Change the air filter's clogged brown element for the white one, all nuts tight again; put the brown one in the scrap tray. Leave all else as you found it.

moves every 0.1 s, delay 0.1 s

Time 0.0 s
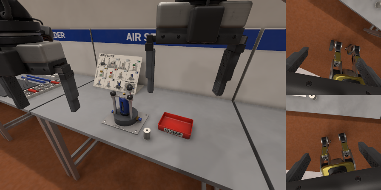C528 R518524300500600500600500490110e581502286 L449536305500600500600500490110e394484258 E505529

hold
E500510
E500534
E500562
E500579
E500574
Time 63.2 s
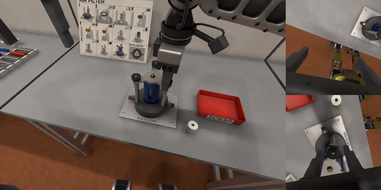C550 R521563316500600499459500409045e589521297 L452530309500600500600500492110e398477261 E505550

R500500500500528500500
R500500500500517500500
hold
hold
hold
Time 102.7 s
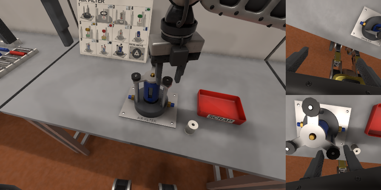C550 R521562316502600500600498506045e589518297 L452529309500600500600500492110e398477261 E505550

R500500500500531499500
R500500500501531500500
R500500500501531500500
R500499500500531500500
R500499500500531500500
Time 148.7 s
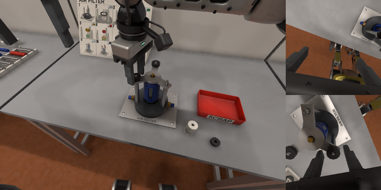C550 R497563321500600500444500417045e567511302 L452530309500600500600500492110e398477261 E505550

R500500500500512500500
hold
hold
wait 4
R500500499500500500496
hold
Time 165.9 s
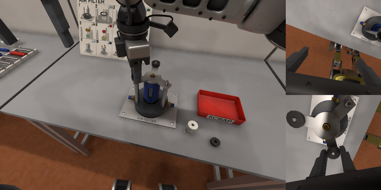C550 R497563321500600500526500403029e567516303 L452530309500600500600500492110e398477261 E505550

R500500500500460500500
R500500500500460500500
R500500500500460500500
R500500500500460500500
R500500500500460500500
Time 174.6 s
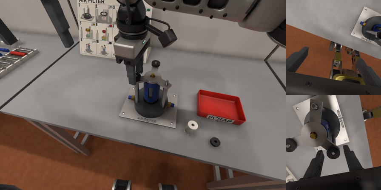C550 R497563321500600500460500408045e567515302 L452530309500600500600500492110e398477261 E505550

R500500500500525500500
hold
hold
R500500500500500500500
hold
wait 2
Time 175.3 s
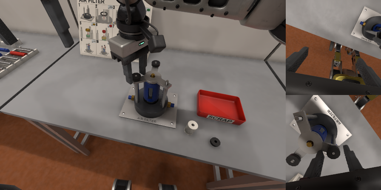C550 R497563321500600500432500427045e567514302 L452530309500600500600500492110e398477261 E505550

hold
R500500500500500501496
hold
R500500500500500500496
hold
R500500500500500500496
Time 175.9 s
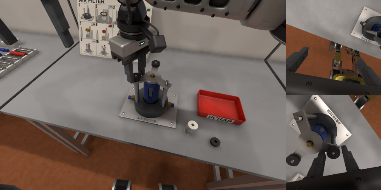C550 R497563321500600500432500427037e567514302 L452530309500600500600500492110e398477261 E505550

hold
R500500500500500500496
hold
R500500500500500500496
hold
R500500500500500500496
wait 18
R500500500500491500500
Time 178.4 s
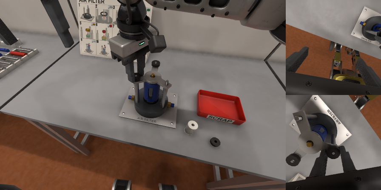C550 R497563321500600500432500427029e567514302 L452530309500600500600500492110e398477261 E505550

R500500500500475500500
R500500500500464500500
R500500500500460500500
R500500500500460500500
R500500500500460500500
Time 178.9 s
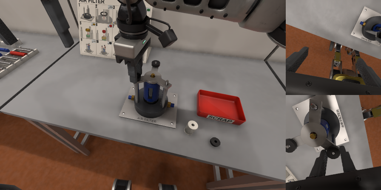C550 R497563321500600500465500406029e567515302 L452530309500600500600500492110e398477261 E505550

R500500500500460500500
R500500500500460500500
R500500500500460500500
R500500500500460500500
R500500500500459500500
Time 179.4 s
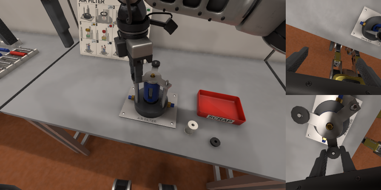C550 R497563321500600500544500410029e567517303 L452530309500600500600500492110e398477261 E505550

R500500500500459500500
R500500500500460500500
R500500500500460500500
R500500500500460500500
R500500500500460500500
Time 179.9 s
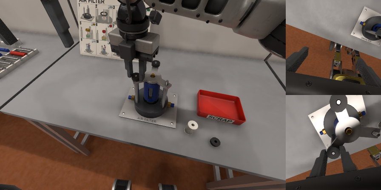C550 R497563321500600500594500465029e566519303 L452530309500600500600500492110e398477261 E505550

R500500500500460500500
R500500500500460500500
R500500500500460500500
R500500500500460500500
R500500500500460500500
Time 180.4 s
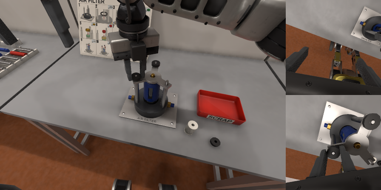C550 R497563321500600500593500538029e566520303 L452530309500600500600500492110e398477261 E505550

R500500500500468500500
R500500500500484500500
hold
hold
hold
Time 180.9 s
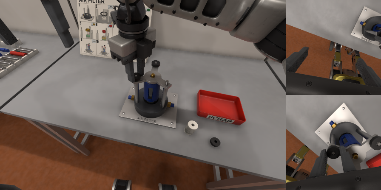C550 R497563321500600500568500573029e566521303 L452530309500600500600500492110e398477261 E505550

hold
R500499500
hold
R500498500
R500500500
hold
hold
hold
hold
hold
hold
hold
hold
hold
hold
hold
hold
hold
hold
hold
hold
R500500500500500500516
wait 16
R500500500500506500500
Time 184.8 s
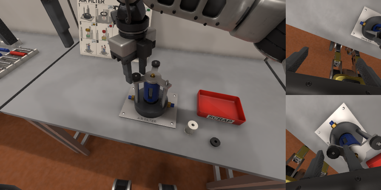C550 R497563321500600500568500573045e566521303 L452530309500600500600500492110e398477261 E505550

R500500500500518500500
R500500500500527500500
R500500500500531500500
R500500500500531500500
R500500500500531500500
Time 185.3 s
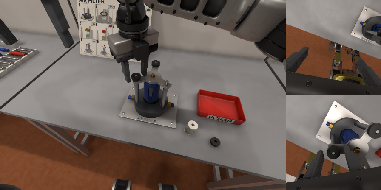C550 R497563321500600500586500551045e566520303 L452530309500600500600500492110e398477261 E505550

R500500500500531500500
R500500500500531500500
R500500500500531500500
R500500500500531500500
R500500500500531500500
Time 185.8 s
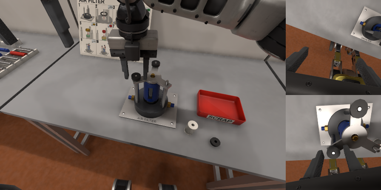C550 R497563321500600499600500495045e566520303 L452530309500600500600500492110e398477261 E505550

R500500500500531500500
R500500500500531500500
R500500500500531500500
R500500500500531500500
R500500499500531500500
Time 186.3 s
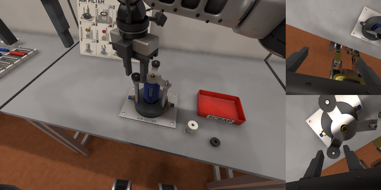C550 R497563321500600499577500436045e566519303 L452530309500600500600500492110e398477261 E505550

R500500499500531500500
R500500500501531500500
R500500500501531500500
R500500500500531500500
R500500500500531500500
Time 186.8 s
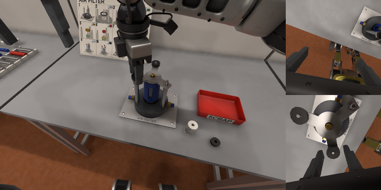C550 R497563321500600500530500404045e567517303 L452530309500600500600500492110e398477261 E505550

R500500501500531500500
R500500500500531500500
R500500500500531500500
R500500500500531500500
R500500500500531500500
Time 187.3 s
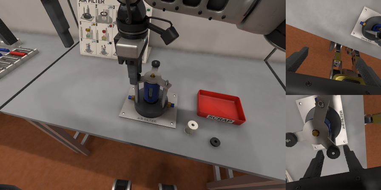C550 R497563321500600500472500404045e567516303 L452530309500600500600500492110e398477261 E505550

R500500500500531500500
R500500500500526500500
hold
R500500500500503500500
hold
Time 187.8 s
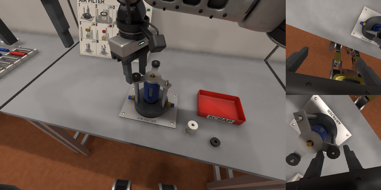C550 R497563321500600500432500427045e567515302 L452530309500600500600500492110e398477261 E505550

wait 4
R500500500500500500496
hold
R500500501500500500496
R500500501500500500496
R500500500500500500496
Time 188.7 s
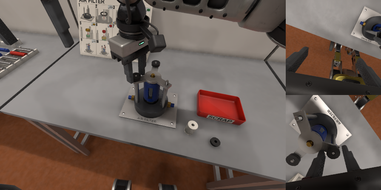C550 R497563322500600500432500427039e567515302 L452530309500600500600500492110e398477261 E505550

R500500499500500500496
R500500500500500500496
R501500500500500500496
R500500500500500500496
hold
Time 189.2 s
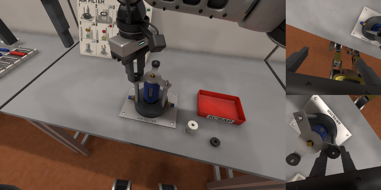C550 R497563321500600500432500427030e567515302 L452530309500600500600500492110e398477261 E505550

R501500500500500500496
hold
hold
R500500500
hold
hold
R500500500500500500506
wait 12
R500500500500493500500
R500500500500477500500
R500500500500465500500
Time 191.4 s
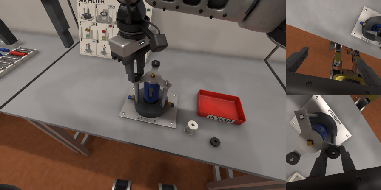C550 R497563321500600500438500421029e567515302 L452530309500600500600500492110e398477261 E505550

R500500500500460500500
R500500500500460500500
R500500500500460500500
R500500500500460500500
R500500500500460500500
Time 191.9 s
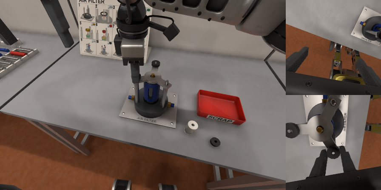C550 R497563321500600500500500400029e567517303 L452530309500600500600500492110e398477261 E505550

R500500500500460500500
R500500500500459500500
R500500500500459500500
R500500500500460500500
R500500500500460500500
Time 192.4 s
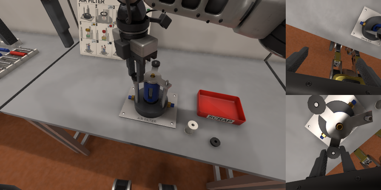C550 R497563321500600500573500432029e566519303 L452530309500600500600500492110e398477261 E505550

R500500500500460500500
R500500500500460500500
R500500500500460500500
R500500500500460500500
R500500500500460500500
